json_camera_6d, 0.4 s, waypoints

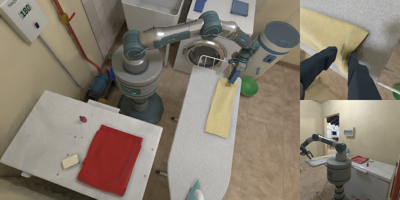R 579 -147 1189, -19 75 63, 28 -57 77, 32. Camera 1092, 2 -39 -92
{"arm": {"position": [0.579, -0.147, 1.189], "rotation": [-0.939, -0.327, 0.105, 0.284, -0.569, 0.772], "gripper": 0.032}}

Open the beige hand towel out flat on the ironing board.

{"arm": {"position": [0.633, -0.154, 1.167], "rotation": [-0.692, -0.668, 0.273, 0.704, -0.540, 0.462], "gripper": 0.046}}
